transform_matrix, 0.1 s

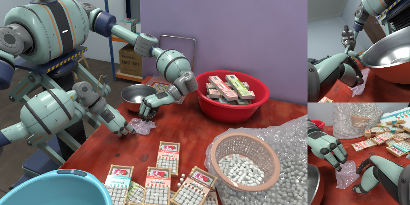R 463 -156 14, 8 53 -84, 87 -45 -20, 20, tips 14 23 126, 23 73 124, 7 44 70, -10 41 62. L 510 -99 28, -29 -31 -90, 61 67 -43, 0, tips 15 -36 125, 21 -48 121, 6 -44 74, -10 -41 66. Camera 816 -736 575, -32 77 -55, 92 39 0
right matrix: 0.490 0.868 0.085 0.463 0.714 -0.454 0.533 -0.156 0.501 -0.201 -0.842 0.014; gripper: 0.020; thumb: 0.014 0.023 0.126; index: 0.023 0.073 0.124; middle: 0.007 0.044 0.070; ring: -0.010 0.041 0.062
left matrix: -0.740 0.608 -0.288 0.510 0.673 0.670 -0.314 -0.099 0.002 -0.426 -0.905 0.028; gripper: 0.000; thumb: 0.015 -0.036 0.125; index: 0.021 -0.048 0.121; middle: 0.006 -0.044 0.074; ring: -0.010 -0.041 0.066

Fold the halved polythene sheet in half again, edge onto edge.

right matrix: 0.496 0.865 0.074 0.463 0.714 -0.455 0.533 -0.155 0.495 -0.211 -0.843 0.010; gripper: 0.024; index: 0.021 0.080 0.126; middle: 0.007 0.044 0.069
left matrix: -0.740 0.608 -0.288 0.510 0.673 0.670 -0.313 -0.100 0.002 -0.426 -0.905 0.027; thumb: 0.016 -0.039 0.124; index: 0.021 -0.046 0.120
